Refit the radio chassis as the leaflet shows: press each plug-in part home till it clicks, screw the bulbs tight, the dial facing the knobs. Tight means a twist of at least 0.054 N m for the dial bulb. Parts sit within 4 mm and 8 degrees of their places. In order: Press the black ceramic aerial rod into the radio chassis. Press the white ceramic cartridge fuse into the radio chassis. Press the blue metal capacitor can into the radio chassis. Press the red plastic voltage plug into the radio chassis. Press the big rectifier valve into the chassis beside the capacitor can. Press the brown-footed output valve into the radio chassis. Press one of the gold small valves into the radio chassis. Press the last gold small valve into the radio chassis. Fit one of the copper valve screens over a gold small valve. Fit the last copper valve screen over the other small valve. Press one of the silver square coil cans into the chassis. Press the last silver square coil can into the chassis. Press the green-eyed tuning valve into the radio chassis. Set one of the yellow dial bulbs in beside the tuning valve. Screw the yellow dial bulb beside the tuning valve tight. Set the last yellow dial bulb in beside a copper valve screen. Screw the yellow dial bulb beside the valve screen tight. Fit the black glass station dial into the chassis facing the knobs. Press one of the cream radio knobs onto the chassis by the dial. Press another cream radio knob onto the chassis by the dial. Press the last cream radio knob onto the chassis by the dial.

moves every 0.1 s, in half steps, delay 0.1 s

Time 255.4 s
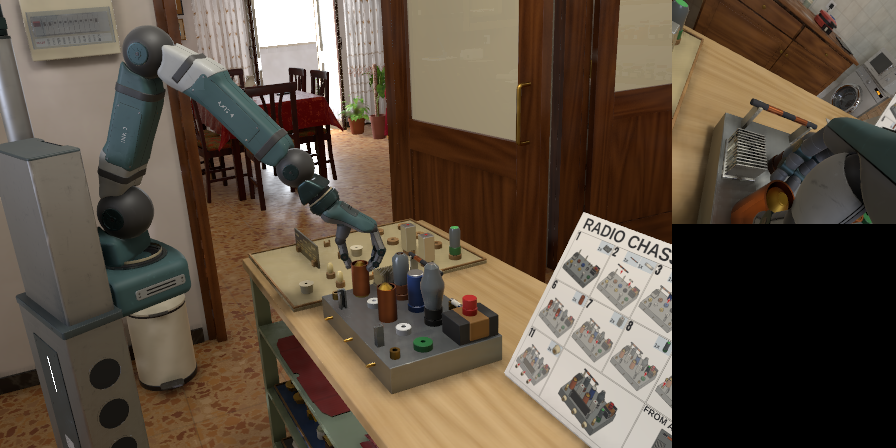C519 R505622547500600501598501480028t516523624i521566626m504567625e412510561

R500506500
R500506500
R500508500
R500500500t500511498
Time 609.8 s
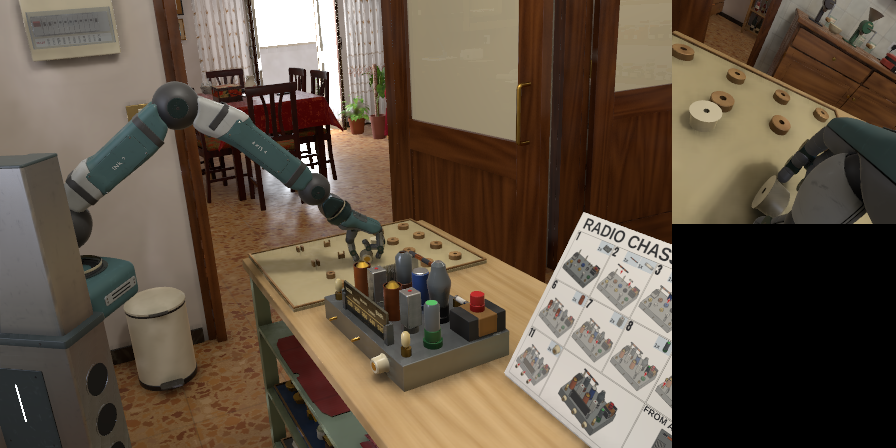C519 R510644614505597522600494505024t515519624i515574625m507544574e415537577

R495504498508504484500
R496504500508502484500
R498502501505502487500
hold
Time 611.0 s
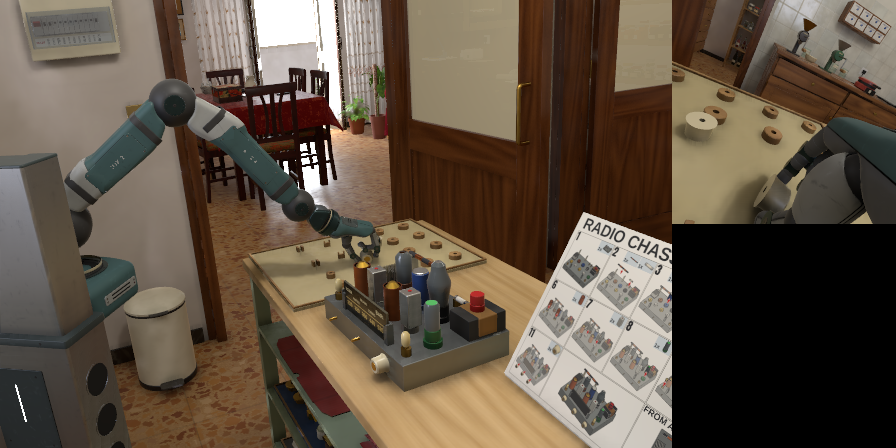C519 R510644614519594529598479501017t515525624i515569625m507544574e415537577

Rt500504500i500496500
Rt500501500i500501500
Rt500503499i500497499
Rt500507498i501492498m500500497
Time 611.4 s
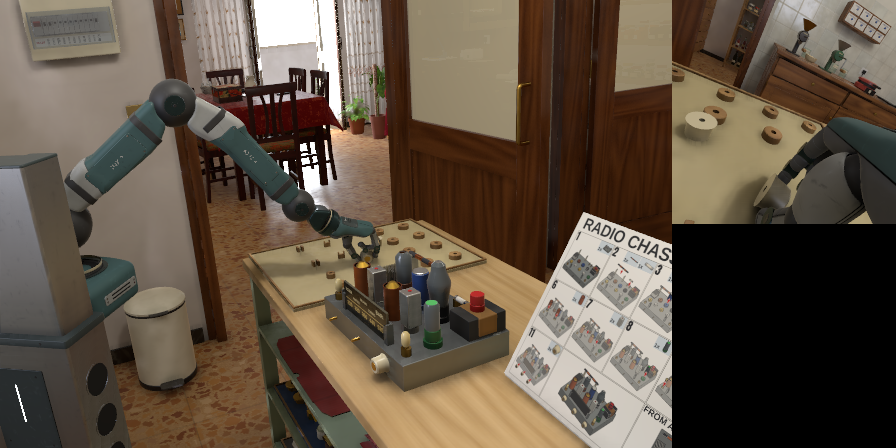C519 R510644614519594529598479501014t515527624i515568625m507544574e415537577

Rt501509498i502489498
R500500500m500500497
Rt501509498i501490498m500500497
Rt501510498m500500497
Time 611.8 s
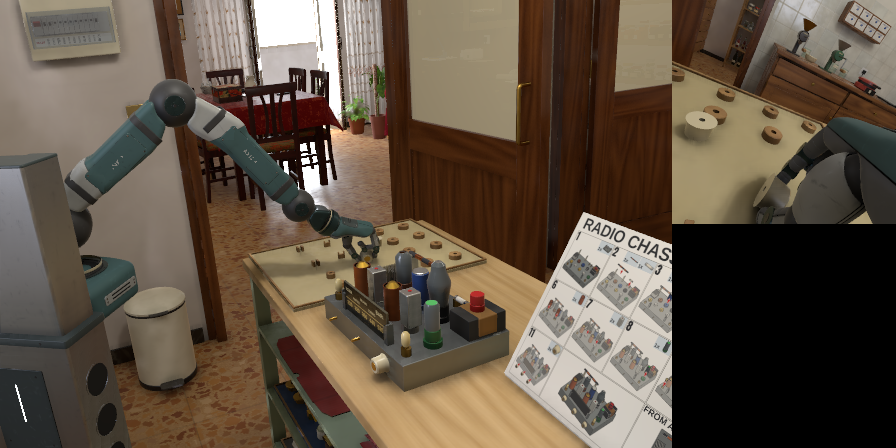C519 R510644614519594529598479501012t515528624i516566625m507544570e415537577

Rm500500497
Rm500500497
R500498500
R500488500501502502500t501511497i502489497m500500497
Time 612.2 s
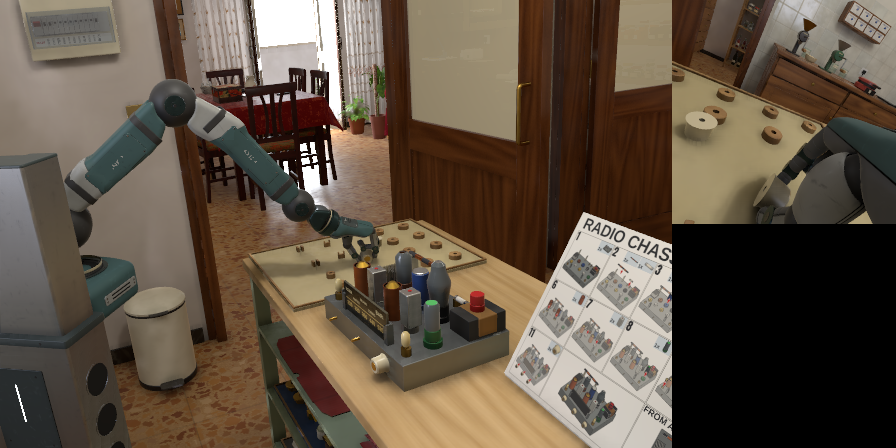C519 R510644614519594529598479501012t515528624i515566625m507544567e415537577

R499476498502504506500m500500497
R497460493504506509500m500500497
R489452483504510514500i501489497m500501498
R474462463504514516500
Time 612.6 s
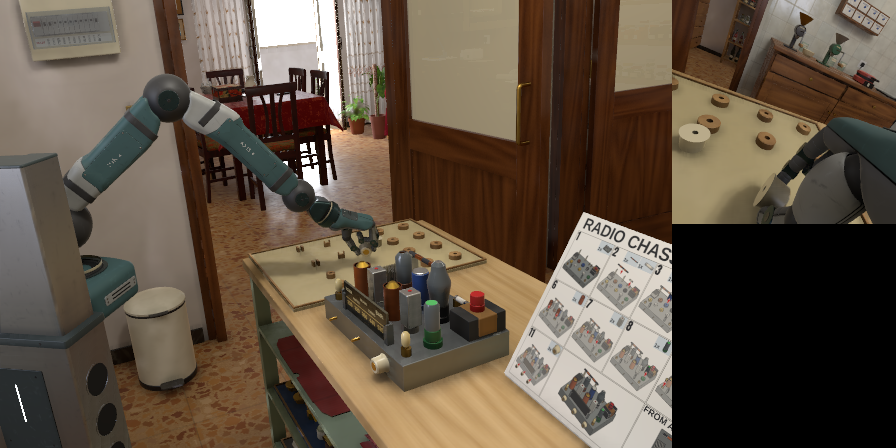C519 R508637612514594530599486496012t515528624i516566625m507544563e411532575

R462478445507518517500
R456490436508522518500
R455494434506522519500
R454496432506522519500
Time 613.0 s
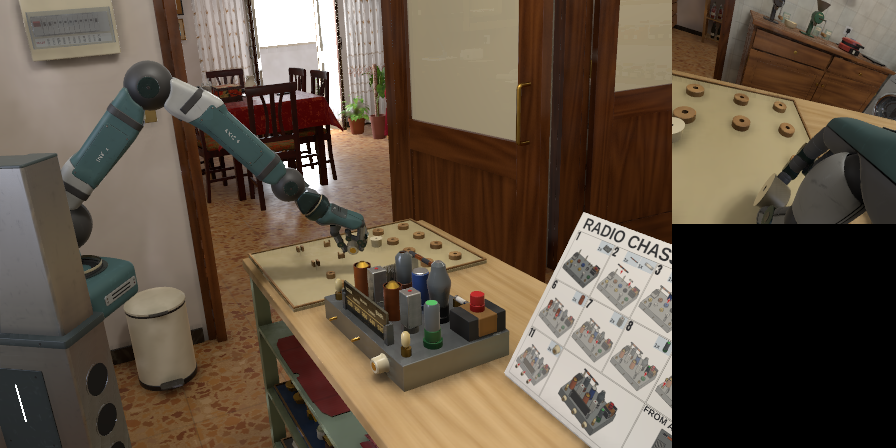C519 R499634600507594534598499481012t515528624i515566625m507545563e404525570

R455494428505524517500
R455494430505524517500
R458496431505524517500
R461498432507526517500
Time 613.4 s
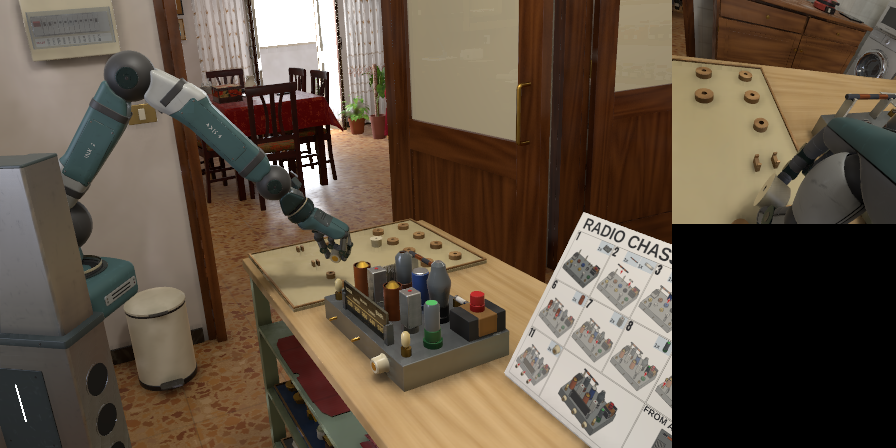C519 R489632586502593538592513464012t515528624i515566625m507545563e398520564

R461498432507526517500
R462500431505524517500
R469502431504524516500
R474502428504526516500
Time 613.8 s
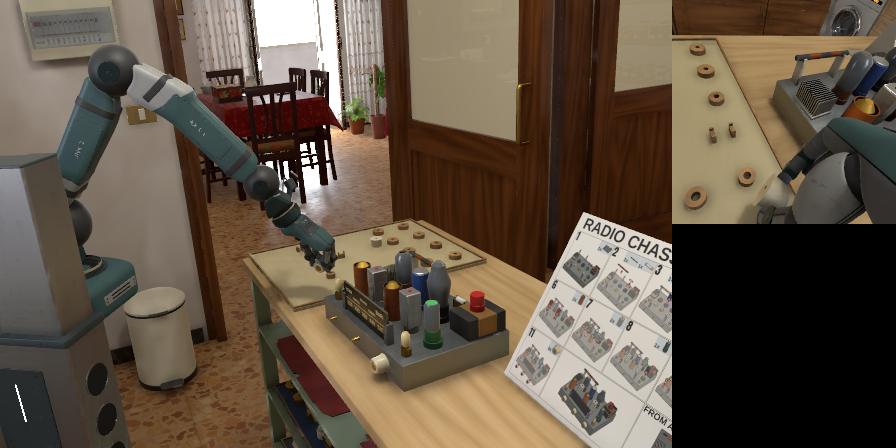C519 R481632572499591542582525448012t515528624i515566625m507545563e393517559

R476502428505526517500
R480504426503524518500
R484506424503524518500
R488510420505524517500
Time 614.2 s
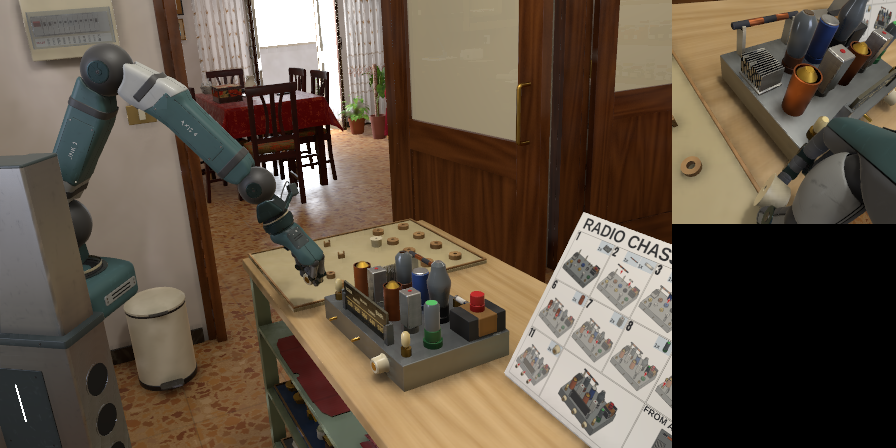C519 R477633557496589546566537435012t515528624i515566625m507545563e393517554

R492512419504524516500
R498514416504524516500
R505514413504522516500
R516514415504516514500
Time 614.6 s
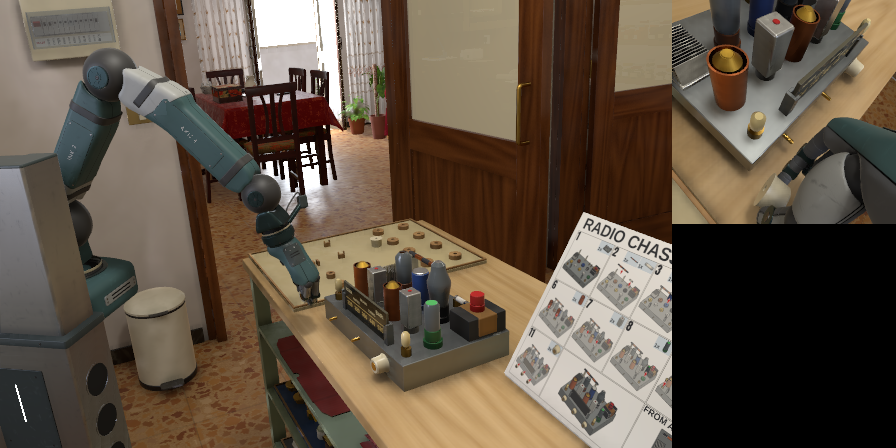C519 R476636540494587549549546426012t515528624i515566625m507545563e397520548

R526514417502512510500
R532516421501510508500
R538516425500508506500
R539516427500504506500
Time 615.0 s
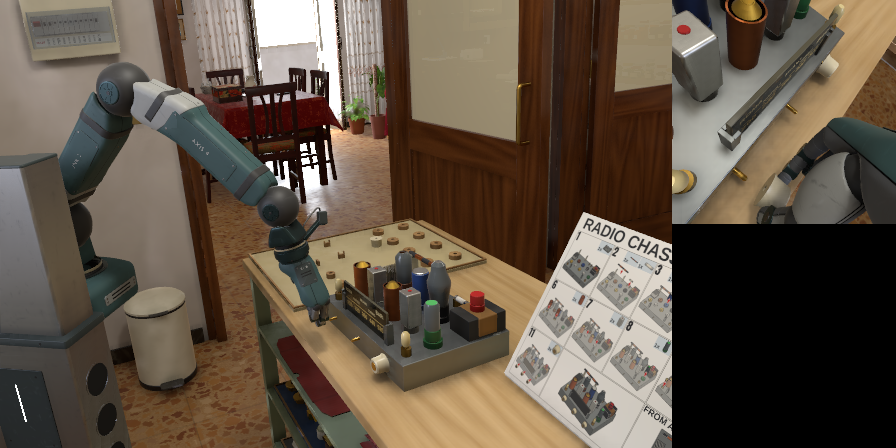C519 R483639523492586551539550423012t515528624i515566625m507545563e405527540

R538516430500504504500
R537514437
R532510447500502500500
R523508462
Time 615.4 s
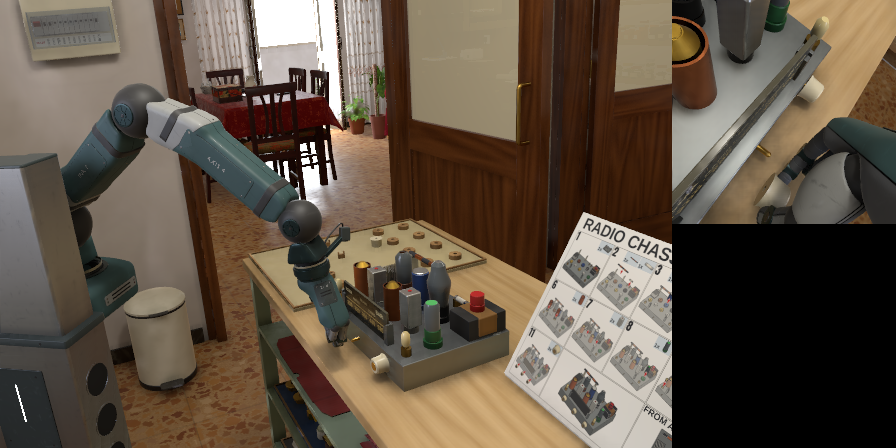C519 R491642510490585551536551422012t515528624i515566625m507545563e412536533

R515506474500500500500
R509504485
hold
hold
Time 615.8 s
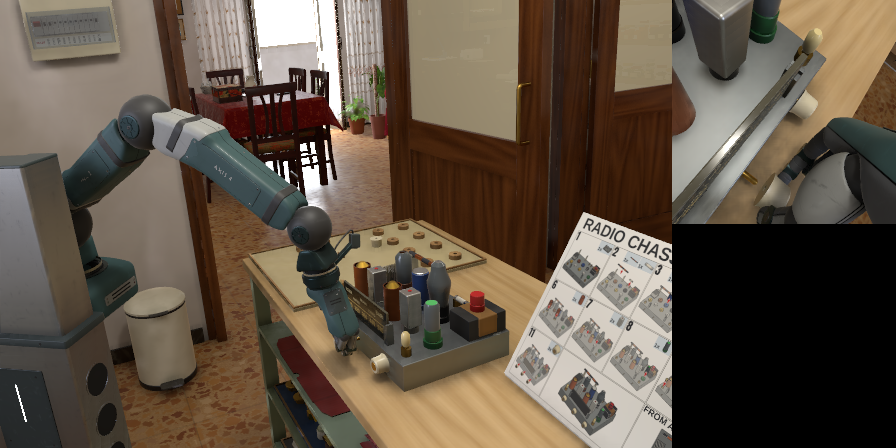C519 R493643506490585551536551422012t515528624i515566625m507545563e414539531

hold
R501500502499500498500
R502498504498500496500
R504498505498500496500
R505498507498500496500
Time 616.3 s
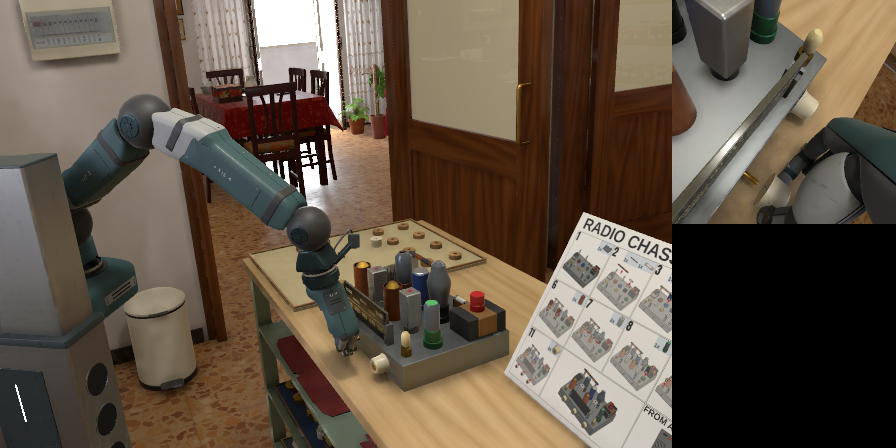C519 R494643506491586551537550422012t515528624i515566625m507545563e414539531

R507500506
hold
R505500502
hold
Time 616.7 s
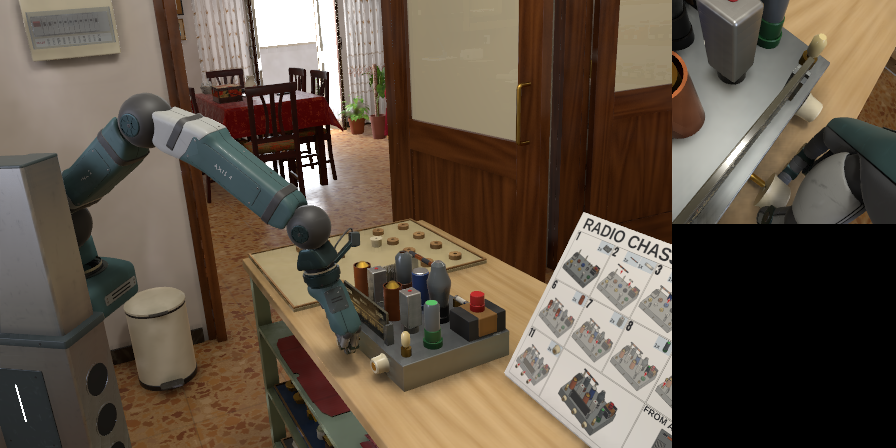C519 R495643507492586550538549422012t515528624i515566625m507545563e414539532

R505500502
R505498502
R505498502
R506500504
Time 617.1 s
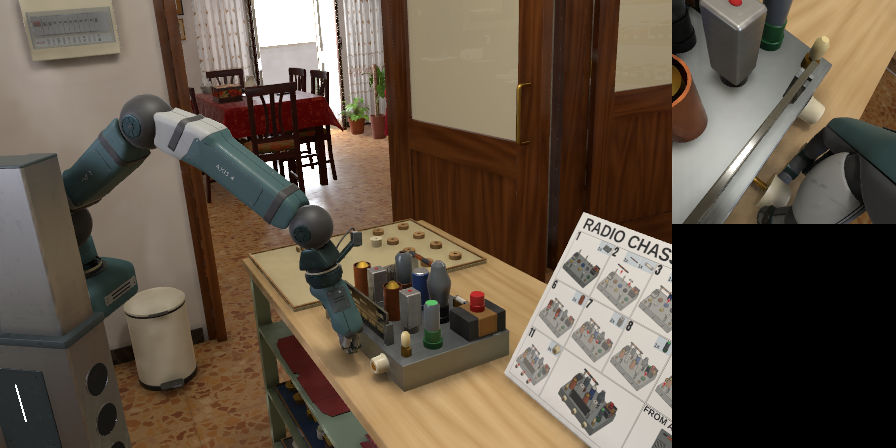C519 R496643508493586551538549422012t515529624i515567625m507545563e415539532

R507500506t500509498i502488497
R507498506
R506498504
R506498504
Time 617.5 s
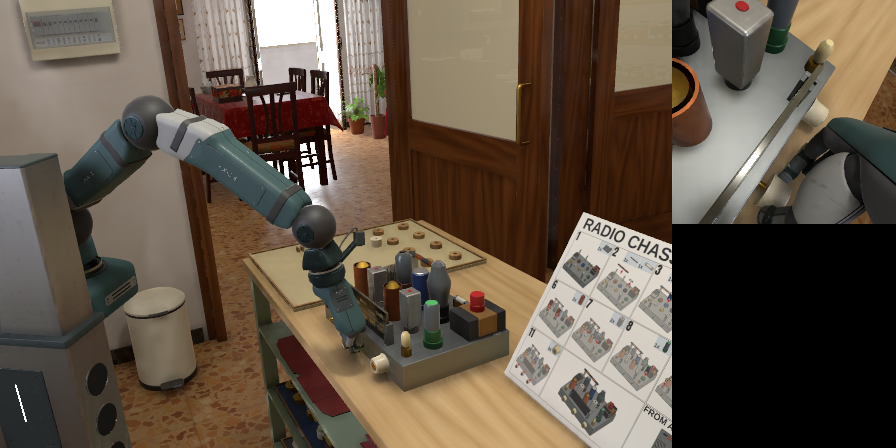C519 R497643508493586551538549422012t515529624i515567625m507545563e415540532

R504498505500498500500
R504498505
R504498505
R503498503
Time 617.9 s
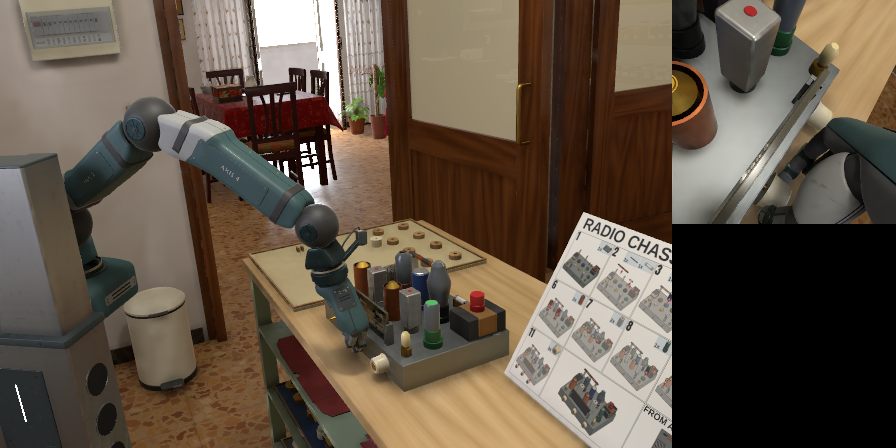C519 R498643509492586551538550422012t515529624i515567626m507545563e416541532

R503498503
R503498503
R505498502
R503498503
